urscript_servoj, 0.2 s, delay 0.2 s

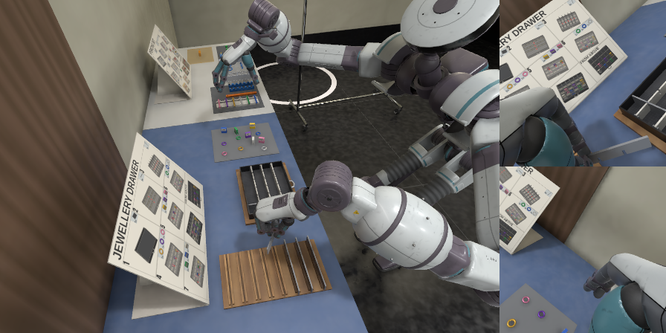R joints 114 52 -44 111 -115 103 -136, 746 -274 234, 0 0 -100, 100 0 0, 119, tips 21 -14 152, 30 130 154, 6 130 155. L joints 97 55 -42 103 69 -78 13, 809 293 78, 3 -1 -100, -91 42 -3, 0, tips 21 -48 153, 25 -65 155, 9 -54 81. Torso joints 280. Base. Camera 966 719 742, -17 -71 -68, -96 28 -5
servoj([1.9817, 0.9071, -0.7618, 1.9335, -2.0153, 1.7903, -2.3758]) # right
rq_move(0) # right
set_thumb([0.021, -0.014, 0.152]) # right
set_index([0.030, 0.130, 0.154]) # right
set_middle([0.006, 0.130, 0.155]) # right
servoj([1.6970, 0.9519, -0.7417, 1.7968, 1.2039, -1.3588, 0.2278]) # left
rq_move(255) # left
set_thumb([0.021, -0.048, 0.153]) # left
set_index([0.025, -0.065, 0.155]) # left
set_middle([0.009, -0.054, 0.081]) # left
set_torso([0.280])
set_base([0.000, 0.000, 0.0000])

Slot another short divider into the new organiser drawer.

servoj([1.9804, 0.9077, -0.7617, 1.9342, -2.0153, 1.7893, -2.3754]) # right
set_thumb([0.021, -0.013, 0.152]) # right
servoj([1.7068, 0.8906, -0.7461, 1.7705, 1.3667, -1.3388, -0.0525]) # left
set_thumb([0.022, -0.058, 0.149]) # left
set_index([0.027, -0.055, 0.151]) # left
set_middle([0.009, -0.055, 0.079]) # left
set_base([0.000, 0.000, -0.0001])
